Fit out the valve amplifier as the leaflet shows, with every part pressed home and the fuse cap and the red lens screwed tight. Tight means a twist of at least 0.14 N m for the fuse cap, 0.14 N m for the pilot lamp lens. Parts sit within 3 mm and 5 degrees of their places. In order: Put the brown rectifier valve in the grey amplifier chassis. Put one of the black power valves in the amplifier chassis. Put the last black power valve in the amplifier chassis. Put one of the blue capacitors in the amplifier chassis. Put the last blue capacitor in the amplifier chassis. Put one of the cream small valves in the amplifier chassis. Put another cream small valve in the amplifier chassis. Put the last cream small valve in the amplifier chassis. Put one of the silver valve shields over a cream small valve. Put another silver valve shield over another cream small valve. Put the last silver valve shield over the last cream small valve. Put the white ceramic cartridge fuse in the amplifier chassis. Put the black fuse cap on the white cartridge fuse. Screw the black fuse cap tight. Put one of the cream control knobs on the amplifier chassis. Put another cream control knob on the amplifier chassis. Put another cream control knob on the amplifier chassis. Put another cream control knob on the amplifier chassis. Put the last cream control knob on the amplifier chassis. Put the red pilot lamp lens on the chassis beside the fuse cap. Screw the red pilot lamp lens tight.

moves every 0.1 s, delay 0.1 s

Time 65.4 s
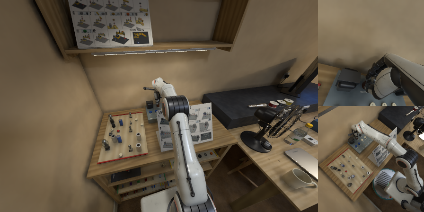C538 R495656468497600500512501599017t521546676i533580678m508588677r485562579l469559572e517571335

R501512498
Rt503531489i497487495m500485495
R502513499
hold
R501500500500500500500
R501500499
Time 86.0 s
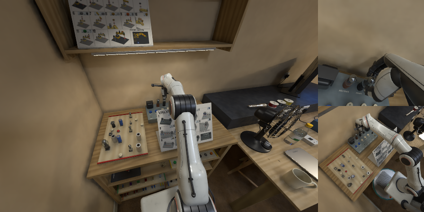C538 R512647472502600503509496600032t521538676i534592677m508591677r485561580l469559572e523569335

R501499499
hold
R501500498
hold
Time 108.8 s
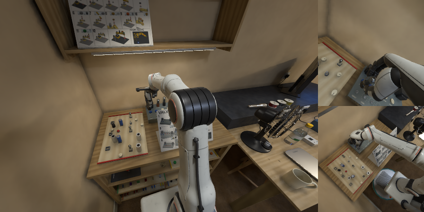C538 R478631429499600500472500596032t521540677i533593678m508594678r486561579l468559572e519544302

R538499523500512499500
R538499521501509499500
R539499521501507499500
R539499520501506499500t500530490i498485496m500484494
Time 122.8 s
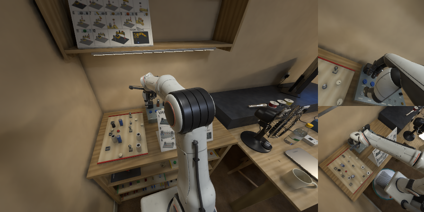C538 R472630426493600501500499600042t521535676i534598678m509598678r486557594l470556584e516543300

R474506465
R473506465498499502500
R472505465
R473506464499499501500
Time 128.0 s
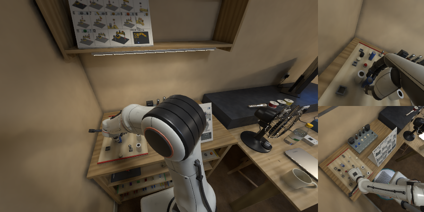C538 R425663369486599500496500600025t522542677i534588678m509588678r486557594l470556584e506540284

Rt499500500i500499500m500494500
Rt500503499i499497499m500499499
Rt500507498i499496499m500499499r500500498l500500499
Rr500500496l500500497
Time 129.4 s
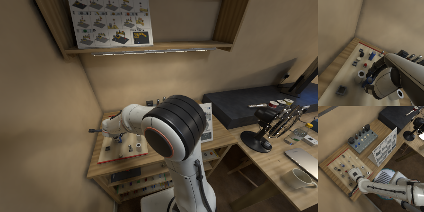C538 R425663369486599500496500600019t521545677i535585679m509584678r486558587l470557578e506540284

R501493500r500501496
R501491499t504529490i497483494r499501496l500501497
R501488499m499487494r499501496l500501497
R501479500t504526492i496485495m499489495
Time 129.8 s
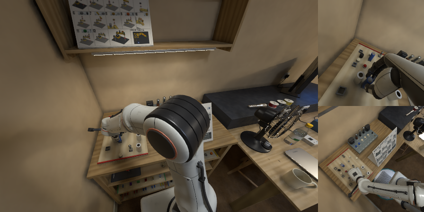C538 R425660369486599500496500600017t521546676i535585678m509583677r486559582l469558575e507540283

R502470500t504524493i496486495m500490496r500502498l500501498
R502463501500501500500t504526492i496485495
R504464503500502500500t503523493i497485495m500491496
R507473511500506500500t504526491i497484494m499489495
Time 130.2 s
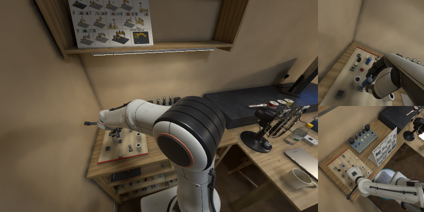C538 R426648371486599500497499600017t521546677i534586679m509583678r486561580l468559572e513538281

R512485518500510500500t503524492m499490495r500500499
R515494524500513499500t504526491m500489495
R516498526500515499500t504527491i496483494
R516498526500515500500t504530489i496482493m500487494
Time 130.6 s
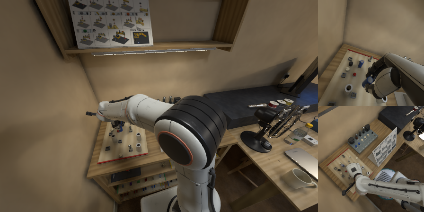C538 R431642380487599502513500599017t521546677i535585678m509583677r486561579l468559572e513538282

R517498527500516500500t504532488i496481493
R517498526501516500500
R516499526501515499500
R516499526501515499500
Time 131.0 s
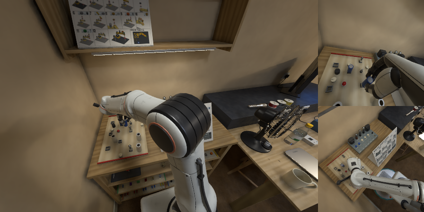C538 R436641388487599504533500594017t521546676i535585678m509583678r486561579l468559572e508540285

R516499526501516500500
R517498526501516500500
R516498525500515499500
R517499525500515499500
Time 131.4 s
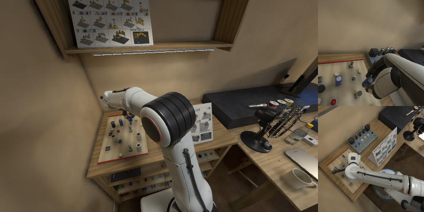C538 R443640401489599508557500582016t521547676i535585678m509583678r486561579l468559572e503543292

R518499523501515500500
R520499522501515500500
R521499522501515499500
R521499522501515499500
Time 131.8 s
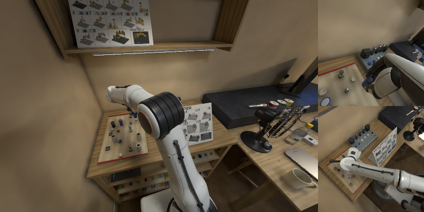C538 R451641412491599510574500567016t521547676i535585678m509583678r486561579l468559572e499548300

R521499522500515500500
R522499522500515500500
R521499522500515500500
R521499522501515499500
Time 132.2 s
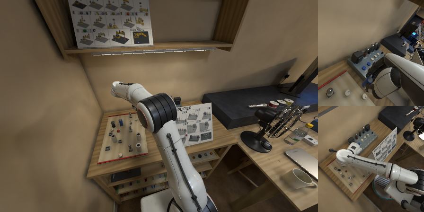C538 R460641422494599512587500549016t521547676i535585678m509583678r486561579l468559572e497553309

R520499522501515499500
R520499522500515500500
R520499522500515500500t505531489i496480493
R521501523500514500500
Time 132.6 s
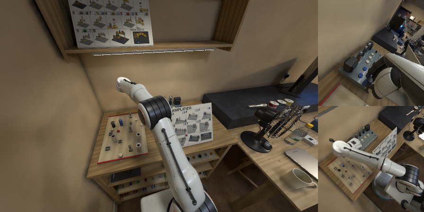C538 R469640431497599513596500527016t521547676i535585678m509583678r486561579l468559572e494562319

R520504521500513500500
R517509517501510500500
R512515512501505500500
R507514507
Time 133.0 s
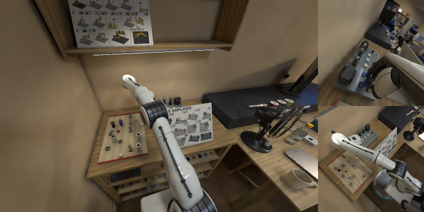C538 R477643440499599513599500510016t521547676i535585679m509583678r486561579l468559572e493574330

R504510503t505528490i495481493m499488495
R503504501t505530489m499487494
Rt505523493i496483494m500490496
R501499499500501500500t504522493i497484494m500491496
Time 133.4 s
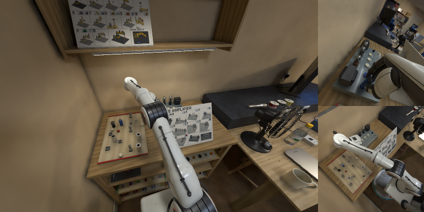C538 R478648442499599513600500510017t521546676i534586679m508583678r486561579l468559572e494576332

hold
hold
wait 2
R501500500500500501500
R502501500499500502500
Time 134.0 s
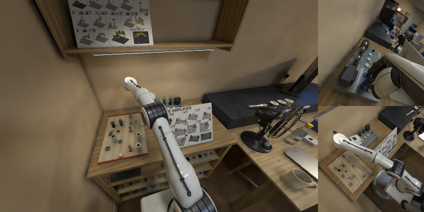C538 R478648442499599513600500509017t522546677i535585679m509583678r486561579l468559572e494577332

R502501500
R501501499
hold
R501500499
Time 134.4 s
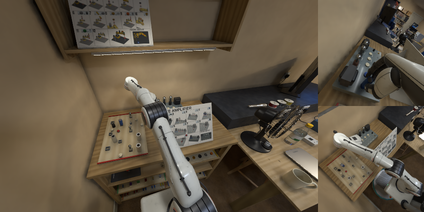C538 R478649442498599512600501509017t522546677i535585679m509583678r486561579l468559572e494577333

R501501499
hold
R501501499
hold
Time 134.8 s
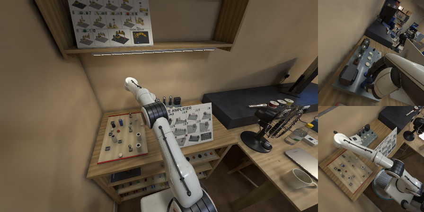C538 R478649442498599512600501509017t522546677i535585678m509583678r486561579l468559572e494577333

R501501499
R501502499
R501499499t504524492i496483494
Rt504526492i496482494
hold
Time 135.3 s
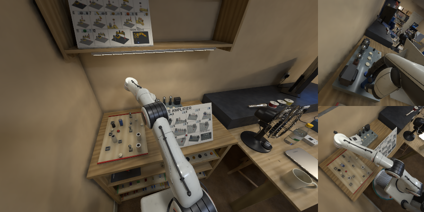C538 R478649442498599512600501509017t522546677i535585678m509583677r486561579l468559572e494577333

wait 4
R501501499
hold
R501502500t504527491i496481493m500490496
R501503500t504530489i495480492m500488495
Rt505532488i495479491
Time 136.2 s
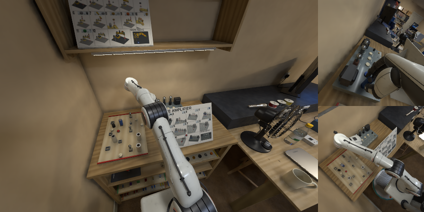C538 R477649443498599512600501509017t522546677i535585679m509583678r486561579l468559572e492577334

Ri496479492
R501502499i496479492
R500501500
hold
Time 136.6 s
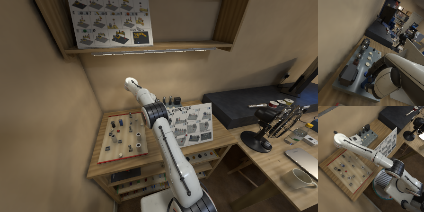C538 R478649442498599512600501509017t522546676i535585678m509583678r486561579l468559572e494577333

R501499501
R502499500
hold
R501498498t504528490i496480492m499489495
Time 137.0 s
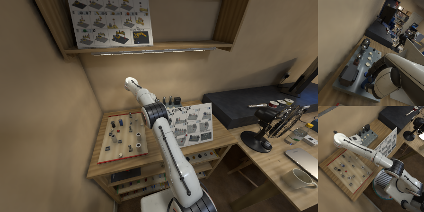C538 R478649442498599512600501509017t522546676i534586678m509583678r486561579l468559572e494578333

R501499497t503522493i496483494m499492496
R501500498
R501501499t503522493
R501503500i497483494
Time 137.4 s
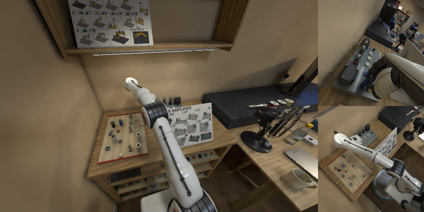C538 R478649442498599512600501509017t521546677i534586678m508583678r486561579l468559572e494577333

R501504500t503524493i497482494
Rt504527491i497481493m500490496
R500504499t504530489i496479492m500489495
Rt504532489m500488495
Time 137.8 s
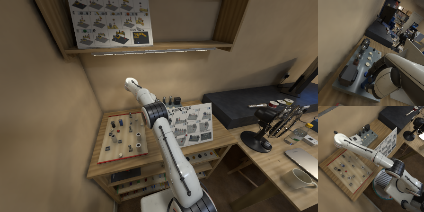C538 R477650443498599513600501509017t521546677i534585678m508583677r486561579l468559572e493577334

Ri496479492
R501503499
R500503499
R499502499
R500501499
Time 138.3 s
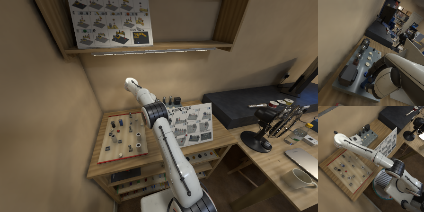C538 R478650442498599512600501509017t521546677i534585678m509583677r486561579l468559572e494577333

hold
R501502499
R500503499
hold
R500503500
R498502500
R498501501
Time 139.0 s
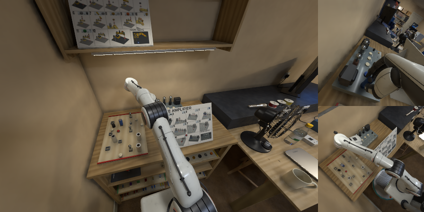C538 R477650443498599513600501509017t521546677i534585678m509583677r486561579l468559572e492577334

R498501500
R499500500
R501500500
R501501500
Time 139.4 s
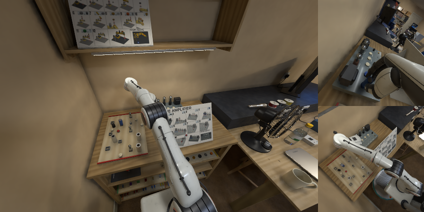C538 R478649442498599512600501509017t521546677i534585678m509583678r486561579l468559572e493578333

hold
R500502500
R500503500
R500502501
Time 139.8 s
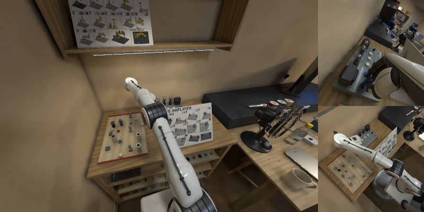C538 R478650442498599512600501509017t521546677i534585678m509583677r486561579l468559572e494578333

R500501501
R500500501
R501499501
R502499500
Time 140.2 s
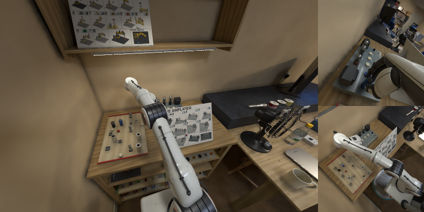C538 R478649442498599512600501509017t521546677i534585678m509583678r486561579l468559572e493579334

R502501498t504528490m500490495
Rt503522493i496483494m500493497
R501502499t503523493i496482494m500492497
Rt504527491i496480493m500491496
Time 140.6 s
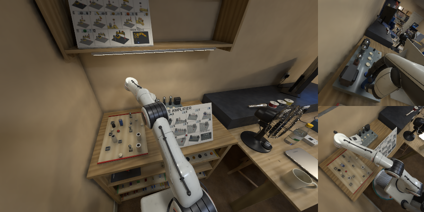C538 R478649442498599512600501509017t521546677i534585678m509583678r486561579l468559572e494578333

Rt504530489i496479492m500489495
R502501498t504531488i496478491
R503501498
R503501498t504531489
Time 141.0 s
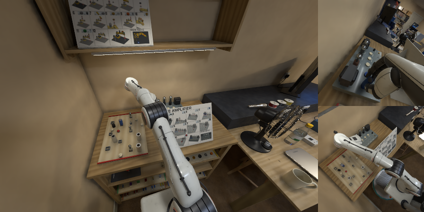C538 R479649442497599512600501509017t521546676i534585678m509583678r486561579l468559572e494577333

R501500497
hold
R501499498
R500499498
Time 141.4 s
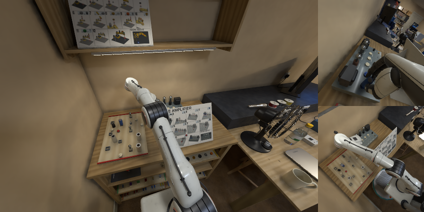C538 R479649442498599513600501509017t521546676i535585678m510583678r486561579l468559572e494576333

R499500499
R499501499
R500502500t505525492i496482493m499492496
R500503500
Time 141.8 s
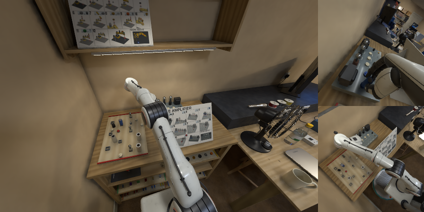C538 R478650441498599512600501509017t521546676i535585678m509583678r486561579l468559572e494577333

Rt505529490i495480492m499490496
Rt506532489i495479492m499489496
hold
R500504499m500489495
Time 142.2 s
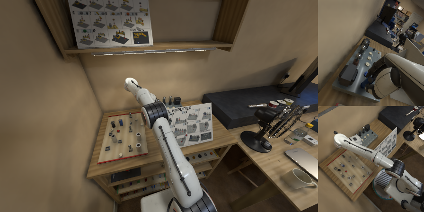C538 R477650443498599513600501509017t521546676i534585678m508583677r486561579l468559572e492577334

hold
R501503498
R500502499
R499501499
hold
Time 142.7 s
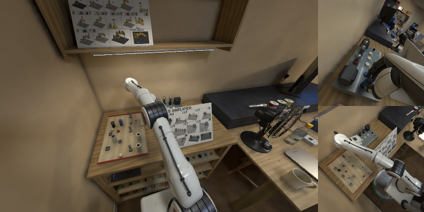C538 R478650442498599513600501509017t521546676i534585678m509583677r486561579l468559572e494577333

R500502499
R500503499
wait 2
R499502500
R499502499
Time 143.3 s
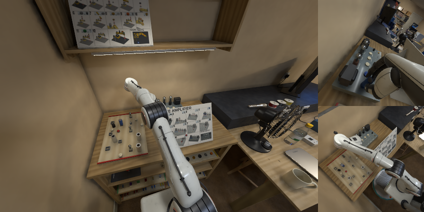C538 R477650443498599513600501509017t521546676i534585678m509583677r486561579l468559572e492577334

R500502499
hold
hold
R501503499
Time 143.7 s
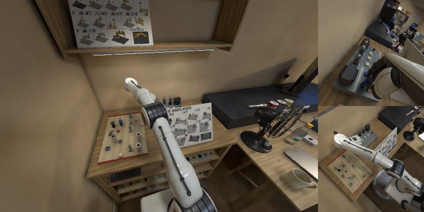C538 R478650442498599512600501509017t521546676i534585678m509583677r486561579l468559572e494577333

R500502499
R499501500
R498501501
R498500501
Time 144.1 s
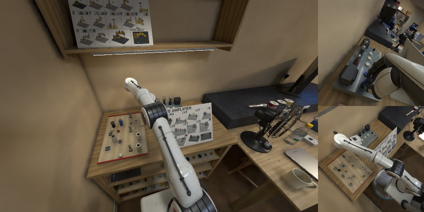C538 R478650442498599512600501509017t521546676i534585678m509583677r486561579l468559572e494577333

R499499501
R501500500
R502501499t505529490i496479492m500490496
R502502498t504524492i497482493m500493497
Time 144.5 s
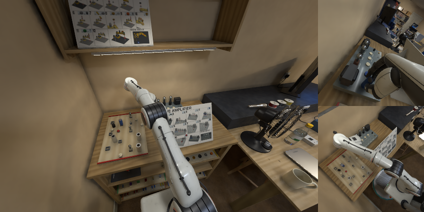C538 R478649442498599512600501509017t521546676i534585678m509583677r486561579l468559572e493578333

Rt504527491i497480493m500491497
R501503499t505530490i496479492m500490496
R502502500t505532489i495478492m499489496
R503501501
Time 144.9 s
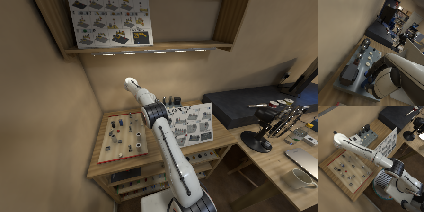C538 R476650443498599513600501509017t521546677i535585678m509583678r486561579l468559572e492578334

R503501501
R503500500i496478491
R504500498
R503500498
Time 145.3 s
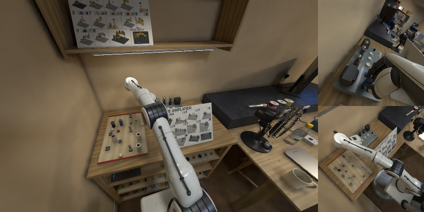C538 R478649442498599512600501509017t521546677i533585679m508582678r486561579l468559572e494578334

R502499498
hold
R500500499
R500501499
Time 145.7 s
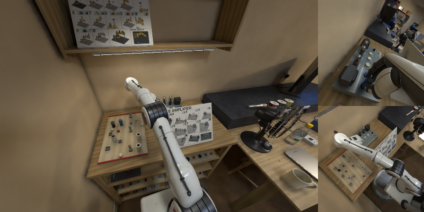C538 R479649442497599512600501509017t521546677i533585678m508582678r486561579l468559572e494577333

R500502499
R501503499
hold
R500502498
R499501497
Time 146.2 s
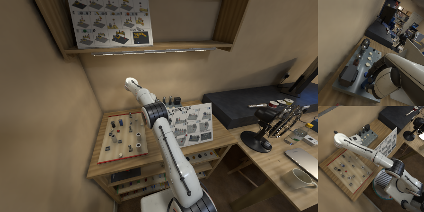C538 R477649443498599513600501509017t521546677i533585678m508582678r486561579l468559572e493577334

hold
R500500499
R500499499
R500500499
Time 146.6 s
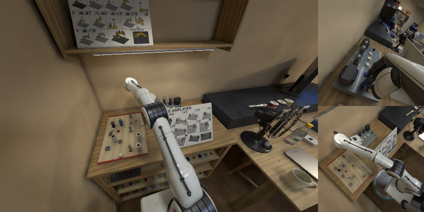C538 R478649442498599513600501509017t521546677i533585678m508582678r486561579l468559572e494577333

R501499500
hold
R501500500
R501501499
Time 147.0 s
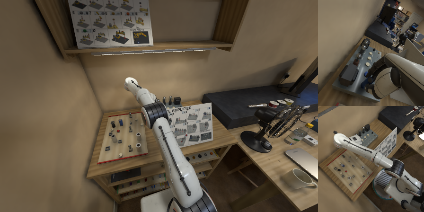C538 R478649442498599512600501509017t521546677i533585678m508582678r486561579l468559572e494577333

R501502499
R501502500
hold
R501501499
R501500499
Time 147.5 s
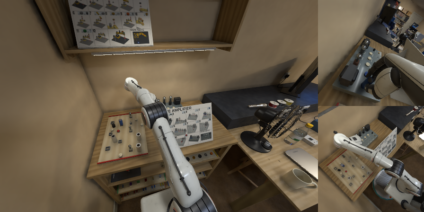C538 R477649443498599512600501509017t521546677i533585678m508582678r486561579l468559572e492578334

hold
R501499499
hold
R501500500
R501501500
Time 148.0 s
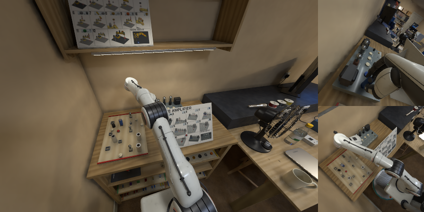C538 R478649442498599512600501509017t521546677i533585678m508582678r486561579l468559572e494577333

R501502500
hold
R501502499
R501501499
hold
R502501499
R502499499
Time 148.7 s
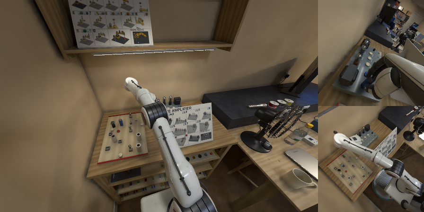C538 R478649442498599512600501509017t521546677i533585678m508582678r486561579l468559572e494578333

R501499499
Rt504532488
R501498499
R502499499
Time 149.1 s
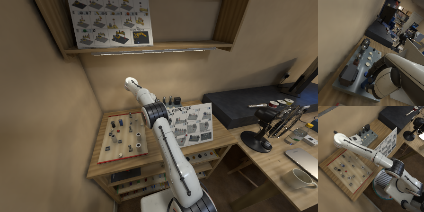C538 R478649442498599512600501509017t521546677i533585678m508582678r486561579l468559572e494577333

R502501500
R501502500
R501503500
R500503499
hold
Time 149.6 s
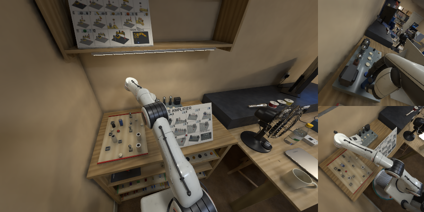C538 R477650443498599512600501509017t520546676i533585678m508582678r486561579l468559572e493578334

R500502498
hold
R500501499
R500500498
